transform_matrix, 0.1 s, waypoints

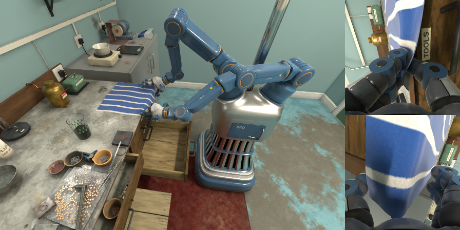R -11 -617 743, 22 -82 -53, 15 -51 85, 83, tips 0 -53 116, 15 52 117, -15 52 118. L 236 -574 771, -21 -94 -28, 6 27 -96, 0, tips 0 12 115, 17 0 116, -16 -2 117. Camera 831 -347 1342, -72 -10 -69, -14 99 1
right matrix: 0.964 0.148 0.221 -0.011 0.265 -0.510 -0.818 -0.617 -0.008 0.847 -0.531 0.743; gripper: 0.083; thumb: 0.000 -0.053 0.116; index: 0.015 0.052 0.117; middle: -0.015 0.052 0.118
left matrix: -0.977 0.063 -0.206 0.236 0.215 0.272 -0.938 -0.574 -0.003 -0.960 -0.279 0.771; gripper: 0.000; thumb: 0.000 0.012 0.115; index: 0.017 0.000 0.116; middle: -0.016 -0.002 0.117

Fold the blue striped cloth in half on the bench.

right matrix: 0.964 0.148 0.220 -0.011 0.265 -0.510 -0.818 -0.617 -0.008 0.847 -0.531 0.744; gripper: 0.079; thumb: 0.000 -0.049 0.116; index: 0.015 0.048 0.117; middle: -0.015 0.048 0.118
left matrix: -0.978 0.062 -0.201 0.236 0.210 0.268 -0.940 -0.575 -0.004 -0.961 -0.275 0.772; thumb: 0.000 0.006 0.112; index: 0.015 0.004 0.114; middle: -0.015 0.003 0.113
